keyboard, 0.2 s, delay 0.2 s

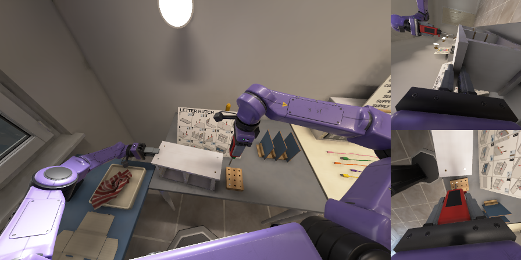R 156 416 285, -1 100 0, 13 0 99, 46. L -202 594 374, 100 -1 -7, 1 100 0, 16. Base. Head -10 48. Camera 758, 0 74 67, 100 0 0

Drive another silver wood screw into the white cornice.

R> d7 f32 x10 L> x16
